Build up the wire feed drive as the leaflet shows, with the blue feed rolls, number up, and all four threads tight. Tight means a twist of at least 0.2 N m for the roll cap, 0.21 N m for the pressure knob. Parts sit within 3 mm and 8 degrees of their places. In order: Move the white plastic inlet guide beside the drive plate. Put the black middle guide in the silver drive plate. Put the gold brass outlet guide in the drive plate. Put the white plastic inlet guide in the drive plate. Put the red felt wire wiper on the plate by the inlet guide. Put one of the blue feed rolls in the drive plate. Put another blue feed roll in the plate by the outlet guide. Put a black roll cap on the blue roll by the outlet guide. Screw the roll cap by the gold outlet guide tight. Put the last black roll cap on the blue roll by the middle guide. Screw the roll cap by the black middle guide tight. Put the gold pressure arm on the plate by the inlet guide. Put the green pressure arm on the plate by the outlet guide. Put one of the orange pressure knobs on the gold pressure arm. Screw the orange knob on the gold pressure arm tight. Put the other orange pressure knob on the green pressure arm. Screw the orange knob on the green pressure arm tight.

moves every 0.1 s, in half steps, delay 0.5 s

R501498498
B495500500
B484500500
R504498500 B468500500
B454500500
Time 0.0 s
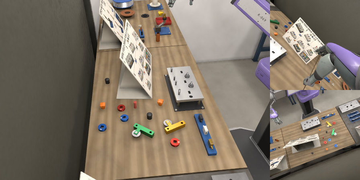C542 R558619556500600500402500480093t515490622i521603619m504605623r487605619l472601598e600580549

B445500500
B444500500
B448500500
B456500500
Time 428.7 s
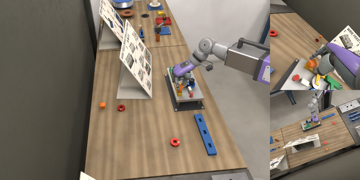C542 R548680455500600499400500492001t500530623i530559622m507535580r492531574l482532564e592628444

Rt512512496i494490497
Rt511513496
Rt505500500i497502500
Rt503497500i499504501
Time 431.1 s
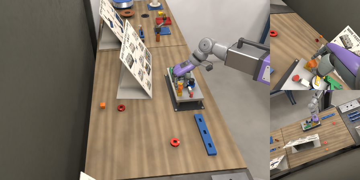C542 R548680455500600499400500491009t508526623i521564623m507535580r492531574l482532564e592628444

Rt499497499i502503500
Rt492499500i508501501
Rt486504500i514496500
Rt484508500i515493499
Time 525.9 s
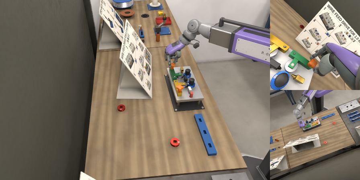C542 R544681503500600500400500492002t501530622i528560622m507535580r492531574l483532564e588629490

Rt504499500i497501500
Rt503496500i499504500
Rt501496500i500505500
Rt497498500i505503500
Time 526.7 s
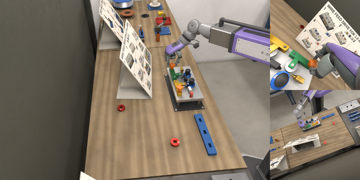C542 R544681503500600500400500492014t514523622i515568623m507535580r492531574l483532564e588629490

Rt503510500i498490499
Rt508512499i493488497
Rt511508500
Ri494492498
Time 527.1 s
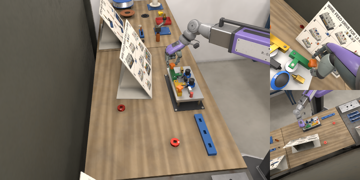C542 R544681503500600500400500492011t501525622i529567623m507535580r492531574l483532564e588629490

Rt511507499
Rt511507498i493492498
Rt512508498i493492498
Rt513508497i492492497
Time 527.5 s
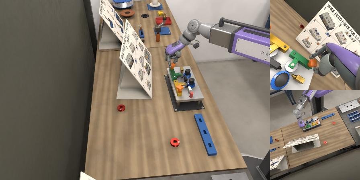C542 R544681503500600500400500492000t498532622i530559622m507535580r492531574l483532564e588629490

Rt513510497i493491497
Rt512511496i494490497
Rt511512496i496489497
Rt505500500i496501500
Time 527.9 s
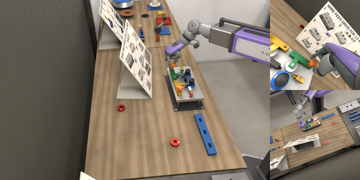C542 R544681503500600500400500492004t502529622i527562623m507535580r492531574l483532564e588629490

Rt503498500i498503500
Rt502496500i500505500
Rt499497500i502503500
Rt492499500i508501500
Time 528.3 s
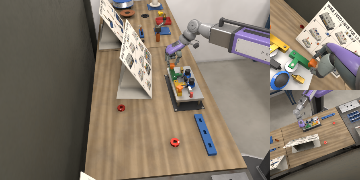C542 R544681503500600500400500492010t511525622i518565623m507535580r492531574l483532564e588629490

Rt485504500i513496500
Rt484508500i515493500
Rt490509499i509492499
Rt499510499i501491499
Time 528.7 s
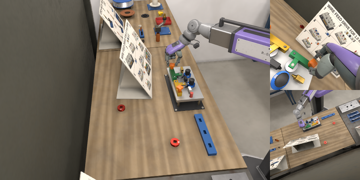C542 R544681503500600500400500492015t515522622i516570623m507535580r492531574l483532564e588629490

Rt507511499i495489498
Rt510512499i493488497
Rt510508500i494491498
Rt511507499i494492498
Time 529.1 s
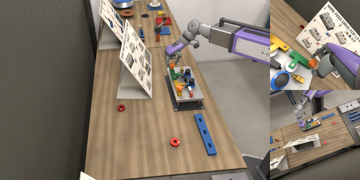C542 R544681503500600500400500492009t498526622i531565623m507535580r492531574l483532564e588629490

Rt512507498i494492498
Rt513507498i493493498
Rt514508497i493493497
Rt514510497i493492497
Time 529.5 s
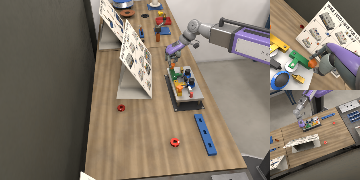C542 R544681503500600500400500492000t499532622i530559622m507535580r492531574l483532564e588629490

Rt513511496i493491497
Rt512512496i494490497
hold
Rt504499500i498502500
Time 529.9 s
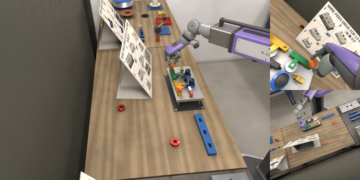C542 R543681503500600500400500492006t503527622i525562623m507535580r492531574l483532564e588629490

Rt502496500i499505500
Ri500505500
Rt495498500i505502500
R500500500t488502500i512498500
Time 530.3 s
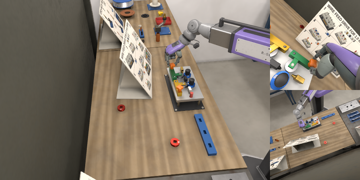C542 R544681503500600500400500491010t512525622i516566623m507535580r492531574l483532564e588629491

Rt484506500i515493500
Rt487508500i512492500
Rt495509500i504492499
Rt504511499i497490498
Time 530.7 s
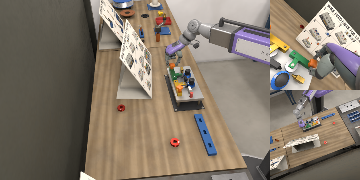C542 R544681503500600500400500492016t513521622i517571623m507535580r492531574l483532564e588629490

Rt509512498i493488497
Rt511508500i494491498
Rt510507499
Rt511507499i494492498
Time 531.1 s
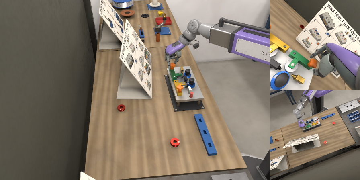C542 R544681503500600500400500492004t496529622i533562622m507535580r492531574l483532564e588629491

Rt512507498i493492498
Rt514507498i493493498
Rt515508497i493493497
Rt515509497i493492497
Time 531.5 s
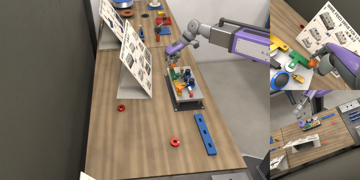C542 R544681503500600500400500492000t499532622i530559622m507535580r492531574l483532564e588629491

Rt516510497i494492497
Ri495490497
Rt510511498i497490498
Rt509505499i498496499
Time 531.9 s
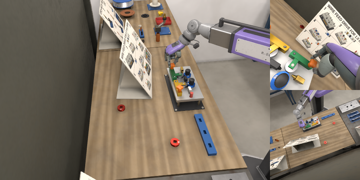C542 R543681503500600500400500491005t502528622i524562623m507535580r492531574l483532564e588629490

Rt508497500i498503500
Rt508495500i498506500
Ri499504500
hold
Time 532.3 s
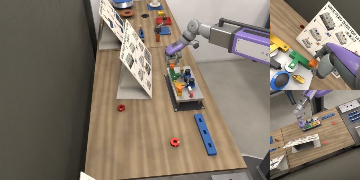C542 R544681503500600500400500491009t506526621i517565623m507535580r492531574l483532564e588629491

hold
hold
Rm500500501l500500501
Rt500501500i500501500m500501503r500500503l500500505
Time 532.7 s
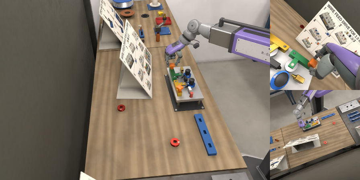C542 R544681503500600500400500491016t514522622i515570623m507535580r492531574l483532564e588629491

Ri500502500r500501504l500501505
Rm499501505l500501505
R501500498m499501502
R501502498m500500502
Rm500500502
R500500500
hold
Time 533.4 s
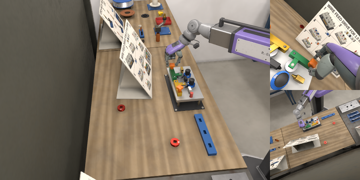C542 R544681503500600500400500492017t515522622i515572623m507536583r492531578l482532569e588629491

hold
hold
Rt501504500i500497500
hold
